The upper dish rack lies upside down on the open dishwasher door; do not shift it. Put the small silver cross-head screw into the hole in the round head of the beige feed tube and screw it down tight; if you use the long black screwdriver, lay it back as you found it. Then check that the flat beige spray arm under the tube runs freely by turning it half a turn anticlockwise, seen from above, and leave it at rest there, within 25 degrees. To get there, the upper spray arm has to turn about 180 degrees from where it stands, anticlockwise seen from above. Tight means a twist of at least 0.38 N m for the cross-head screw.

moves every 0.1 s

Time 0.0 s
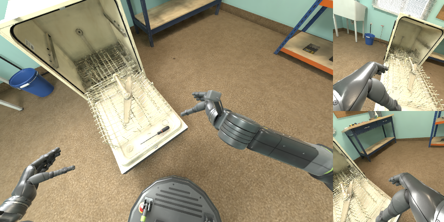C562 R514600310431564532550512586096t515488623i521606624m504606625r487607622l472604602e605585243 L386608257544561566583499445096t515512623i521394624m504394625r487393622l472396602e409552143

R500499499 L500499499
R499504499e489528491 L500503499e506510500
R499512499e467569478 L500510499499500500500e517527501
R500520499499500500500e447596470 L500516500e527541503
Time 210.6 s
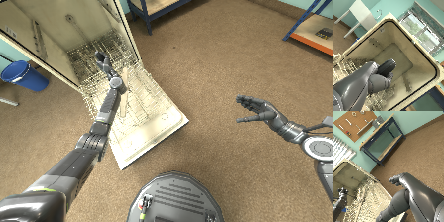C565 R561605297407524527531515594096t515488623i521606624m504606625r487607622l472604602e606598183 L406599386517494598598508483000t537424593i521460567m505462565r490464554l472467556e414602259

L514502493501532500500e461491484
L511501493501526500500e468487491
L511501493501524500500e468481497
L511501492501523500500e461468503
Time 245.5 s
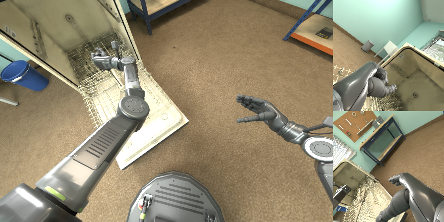C565 R561605297407524527531515594096t515488623i521606624m504606625r487607622l472604602e606598182 L394591381444502583583508555000t523464625i520463571m506465571r492469566l481469568e462579283

Lt497494498i500498496m500499494r499498496l502501491
L500499499t497493498i500499495m500499493l502500491
Lt494494498i500499495r499497497l502500492
Lt495497499i500499494
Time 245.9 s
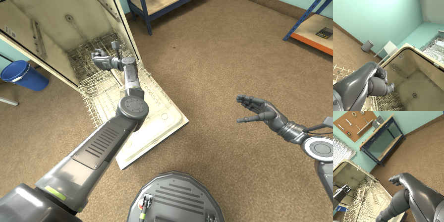C565 R561605297407524527531515594096t515488623i521606624m504606625r487607622l472604602e606598182 L395591381444501583583508556000t518459623i520462569m506466568r491469564l481470564e461579283

Lt497499499i500500493m499497496
hold
hold
L499504499i501497497m501496499r499497498
L499508499498502499500r499496498
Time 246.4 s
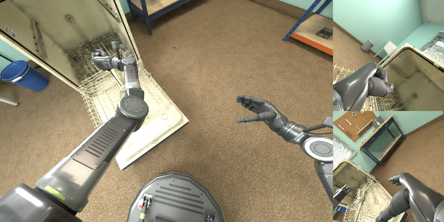C565 R561605297407524527531515594096t515488623i521606624m504606625r487607622l472604602e606598182 L395591382444501583583508556000t516459623i520462568m505465568r491469564l481470563e461579283

L502508501497512499500m501496499r499496499e507520486
L508507504498523499500i500498496e516532474
L513506504499532499500t498498499i500499494m500498495e519534469
L516506502499536500500t497498499i499500493m499499493
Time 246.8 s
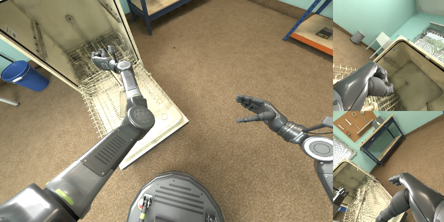C565 R561605297407523527531515594096t515488623i521606624m504606625r487607622l472604602e606598183 L398591384467503595594508532000t515459622i520461569m506462570r491468565l481470562e465587276

L517505499499538501500
L517505497500539501500i500498495m499499494r499498496
L513505496500529500500i500499495m499499493r499498495e483524483
L506505496499516500500i500499494m499500492r499498494
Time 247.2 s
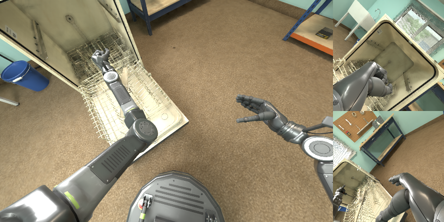C565 R561605297407524527531515594096t515488623i521606624m504606625r487607622l472604602e606598183 L406591385514502599599508486000t513458622i520461569m505462569r491468564l481470562e465596268

Li500500492m500500491r499498494
hold
Li501500492m500500491
L500505497499505501500
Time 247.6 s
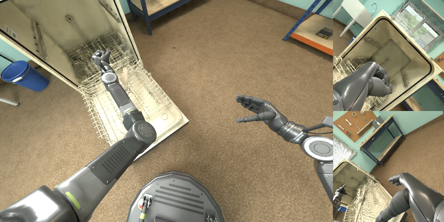C565 R561605297407524527531515594096t515488623i521606624m504606625r487607622l472604602e606598183 L407591385518502598598508482000t513458622i520462568m505464568r491468563l481470561e464597268

L504504495500517501500e467523485
L508504493500530501500e435535474
L511504490499537501500e407533469
L514505489498539501500e401517474
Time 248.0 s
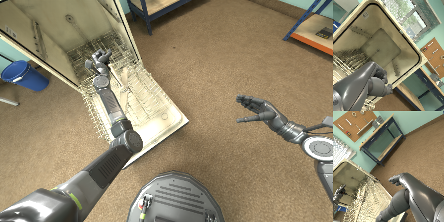C565 R561605297407524527531515594096t515488623i521606624m504606625r487607622l472604602e606598183 L412591383548502588587508452000t513458622i521462568m505464568r491468563l481470561e444607260

L513507487498540502500e416499487
L510506486499537502500e441488501
L505505489500524501500e470489505
hold
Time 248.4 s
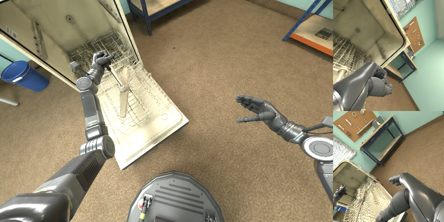C565 R561605297407524527531515594096t515488623i521606624m504606625r487607622l472604602e606598183 L418592378581503559559508419000t513458622i521462568m505466566r491468562l481470560e420605258

L499505497500504501500
Li499496498m500495501r499496498
Li499496499m500494502r499496499
L501504495500511501500i498495500m500494503r499496500
